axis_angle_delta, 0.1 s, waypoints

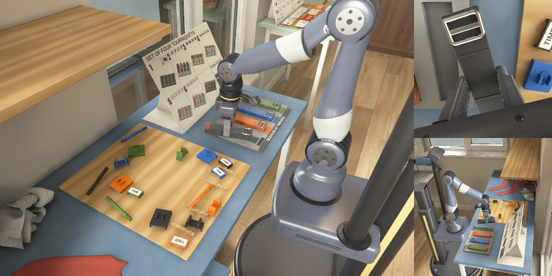R 375 -31 71, 0 0 -100, -13 99 0, 37. Base. Camera 138 769 698, 28 -73 -63, -93 -37 0

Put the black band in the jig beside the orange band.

position: -1.5 -5.3 -1.0; rotation: -0.01 0.02 -1.00 14.6; gripper: 2.7
base: 0.0 0.0 0.0
